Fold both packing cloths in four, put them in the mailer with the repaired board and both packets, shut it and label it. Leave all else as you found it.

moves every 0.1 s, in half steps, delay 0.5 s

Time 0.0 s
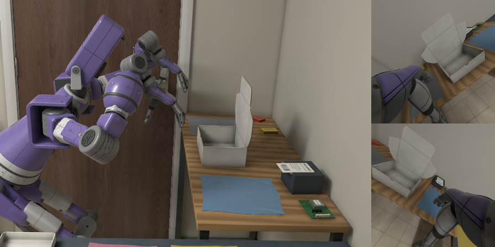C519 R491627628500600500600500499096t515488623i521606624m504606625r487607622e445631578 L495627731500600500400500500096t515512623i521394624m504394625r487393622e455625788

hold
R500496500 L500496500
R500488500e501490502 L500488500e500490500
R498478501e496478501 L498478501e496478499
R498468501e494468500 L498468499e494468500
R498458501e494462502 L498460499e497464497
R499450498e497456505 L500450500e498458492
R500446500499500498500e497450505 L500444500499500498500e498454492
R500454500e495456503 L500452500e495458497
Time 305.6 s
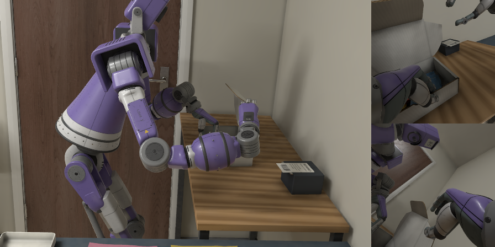C519 R564623640520540589499409541042t515518624i521575625m504575625r488575621e488639581 L534664676500594466400500500000t516461624i520447625m505449625r487451620e465658740

R508500498500514533500 Lm502507496
R508500498500514533500
R508498500500514533500e492468469
R508498500500514531500
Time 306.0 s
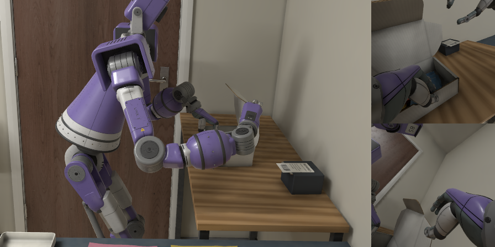C519 R566623639518545588526412540042t515518624i521575625m504575625r488575621e484636576 L534664676500594466400500500000t515461624i520447625m504449625r488451621e465658740

R508500500498514532500
R508500500498514533500
R506500500500514533500
R506502500500512533500
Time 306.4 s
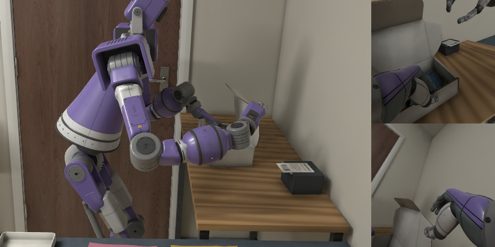C519 R567623638515549586551422536042t515518624i521575625m504575625r488575621e481632571 L534664676500594466400500500000t515461624i520447625m504449625r488450621e465658740

R507500502498512533500
R507500502498514533500
R506500500500514533500
R506500500500514531500
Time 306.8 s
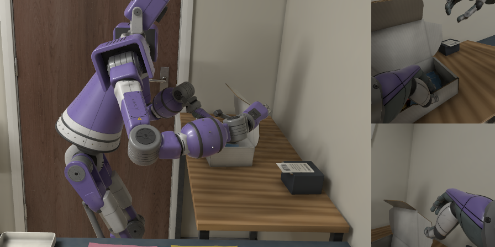C519 R569622638511553584571437530042t515518624i521575625m504575625r488575621e480624564 L534664676500594466400500500000t515461624i520447625m505449625r488450621e465658740

R506500500498512525500
R506500498499508519500 Li500510496m500508495r499500500
R502500499500506515500e507478494
R501500498e503484495
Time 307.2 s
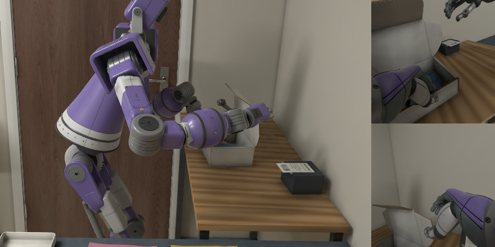C519 R570623639506555583587457523042t515518624i521575625m504575625r488575621e482614559 L534664676500594466400500500000t515461624i520447625m505449625r488450621e465658740

Li500509496m501507496r501501500
R500500500
hold
Lt500484494i499507497m500506497
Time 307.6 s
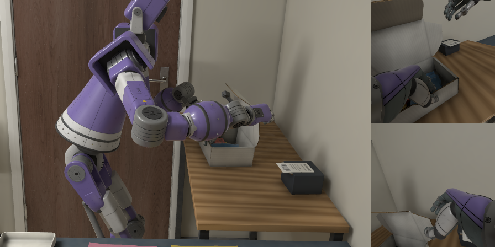C519 R571623639502556583595473516042t515518624i521575625m504575625r488575621e484606557 L534664676500594466400500500000t515461624i520447625m504449625r488450621e465658740

Lt500495498i500502499m500502499
Lt500501500i500499500m500499500r500499500
Lt500501500i500499500m500499500r500498500
Lt499501500i500498500m500498500r500497500
Lt499502500i500498500m500498500r500497500
Lt499506500i500494500m500493500r500493500
Lt500509500i500491500m500489500r500492500
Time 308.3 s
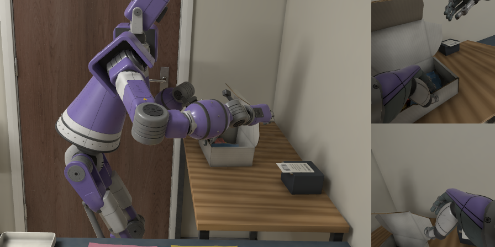C519 R571623639502556583596475515042t515518624i521575625m504575625r488575621e484604556 L534664676500594466400500500000t516461624i521446625m504449625r488450621e465658740

Lt500507500r499491500
Lr499492501
Lm500498500
hold
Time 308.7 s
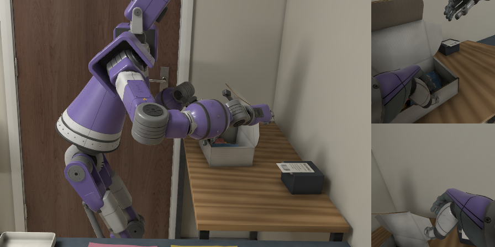C519 R571623639502556583596474515042t515518624i521575625m504575625r488575621e484604556 L534664676500594466400500500003t515463624i521444625m504446625r488448621e465658740

hold
hold
L498492501
L498482501
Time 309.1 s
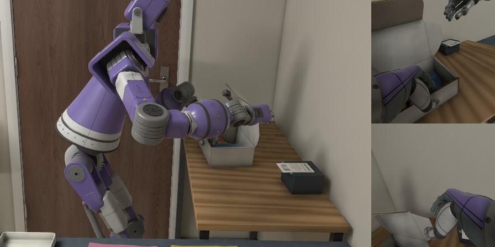C519 R571623639502556583596474515042t515518624i521575625m504575625r488575621e484604556 L534664676500594466400500500021t515471624i521436625m504436625r488437621e465658740

L500472500
L504466499
L512466497502498499500
L520476497506498500500e545494484
L530486496508498500500e557488497
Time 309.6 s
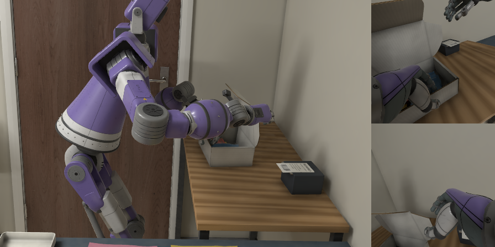C519 R571623639502556583596474515042t515518624i521575625m504575625r488575621e484604556 L534663676500594466400500500022t515472624i521435625m504435625r487435622e466658740

L538496496511498501500e560484507
L541502498511496501500e552484501
L541504498508496500500
L539508498506498500500
